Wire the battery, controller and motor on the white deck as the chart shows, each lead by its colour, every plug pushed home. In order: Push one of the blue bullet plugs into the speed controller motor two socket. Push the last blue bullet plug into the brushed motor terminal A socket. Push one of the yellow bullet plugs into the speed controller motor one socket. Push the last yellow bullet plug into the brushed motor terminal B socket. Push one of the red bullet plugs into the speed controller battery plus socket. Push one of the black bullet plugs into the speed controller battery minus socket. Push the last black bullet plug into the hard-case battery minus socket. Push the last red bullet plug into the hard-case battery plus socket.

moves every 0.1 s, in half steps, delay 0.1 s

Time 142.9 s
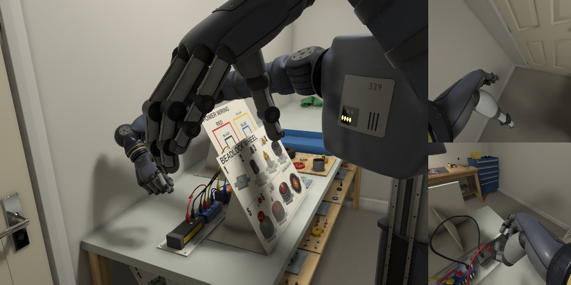C518 R467607485560580504512496401013t517527607i518566608m506544574r490541565l479539559e500545535 L503522326500600500589500545096t515512623i521394624m504394625r487393622l472396602e573534314

R488454499
R493470499
R496486500
Rr500499500
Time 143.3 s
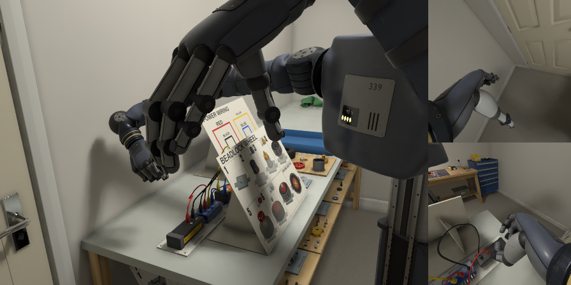C518 R465598485560580504512497401012t517528607i518566608m506544574r490541566l479539559e500542535 L503522326500600500589500545096t515512623i521394624m504394625r487393622l472396602e573534314

hold
hold
hold
hold
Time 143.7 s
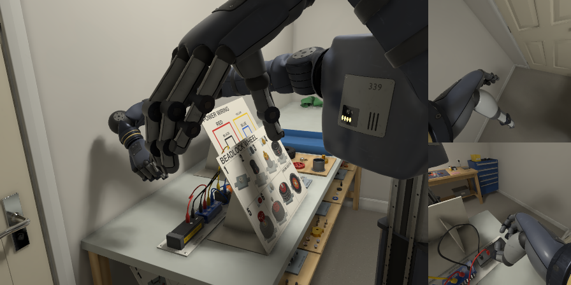C518 R465598485560580504512496401012t517528607i518566608m506544574r490540566l479539559e500542535 L503522326500600500589500545096t515512623i521394624m504394625r487393622l472396602e573534314

hold
hold
hold
hold
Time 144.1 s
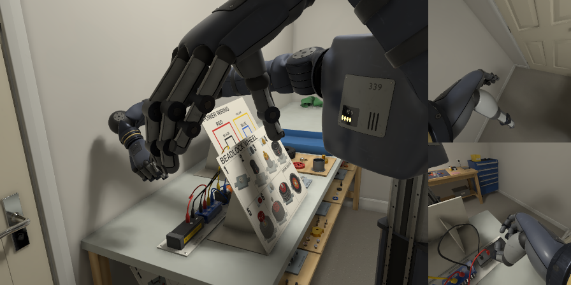C518 R465598485560580504512496401012t517528607i518566608m506544574r490540566l479539559e500542535 L503522326500600500589500545096t515512623i521394624m504394625r487393622l472396602e573534314

done
